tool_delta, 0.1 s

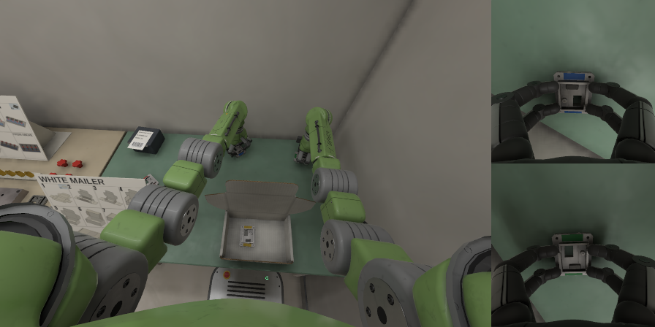R 279 725 523, 0 100 0, -28 0 -96, 39, tips 18 -27 130, 18 27 130, -18 27 130, -18 -26 130. L -39 726 569, 1 100 1, -80 1 -60, 39, tips 18 28 130, 18 -27 130, -18 -27 130, -18 27 130. Base. Head 4 56. Camera 1594, 0 83 56, 100 0 0

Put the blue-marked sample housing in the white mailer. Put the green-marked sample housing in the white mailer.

R500500501500500500485t500508497i500488496m500488496r500511496 L500500500500500500485t500497499i500504499m500504499r500496499 B500500500 E500500
